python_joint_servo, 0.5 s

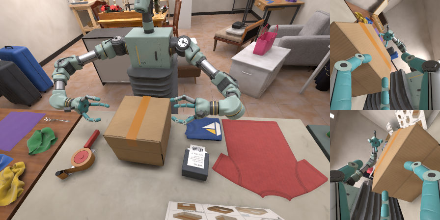R joints 79 57 -92 87 -24 69 -119, 512 -157 1053, 0 100 -10, 0 -10 -100, 99, tips 0 -62 147, 48 28 146, -48 28 146. L joints 48 50 -27 82 -72 98 -97, 510 228 1095, 1 -99 -13, 1 -13 99, 73, tips 0 49 147, 37 -21 146, -37 -21 147. Torso joints 357. Base. Camera 971 303 1561, -68 -18 -71, -19 98 -7
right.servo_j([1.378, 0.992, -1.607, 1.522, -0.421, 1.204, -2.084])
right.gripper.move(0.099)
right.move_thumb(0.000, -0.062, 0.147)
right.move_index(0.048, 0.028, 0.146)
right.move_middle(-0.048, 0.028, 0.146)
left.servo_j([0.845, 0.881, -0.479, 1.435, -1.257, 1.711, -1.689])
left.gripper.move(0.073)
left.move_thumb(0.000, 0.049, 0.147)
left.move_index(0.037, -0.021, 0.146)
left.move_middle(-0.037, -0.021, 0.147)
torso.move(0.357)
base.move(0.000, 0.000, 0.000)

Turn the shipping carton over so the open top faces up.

right.servo_j([1.214, 0.906, -1.547, 1.442, -0.354, 1.224, -2.240])
right.gripper.move(0.070)
right.move_thumb(0.000, -0.046, 0.147)
right.move_index(0.035, 0.020, 0.147)
right.move_middle(-0.034, 0.020, 0.146)
left.servo_j([0.696, 0.818, -0.468, 1.328, -1.202, 1.731, -1.916])
left.gripper.move(0.060)
left.move_thumb(0.000, 0.040, 0.146)
left.move_index(0.031, -0.018, 0.145)
left.move_middle(-0.030, -0.017, 0.146)
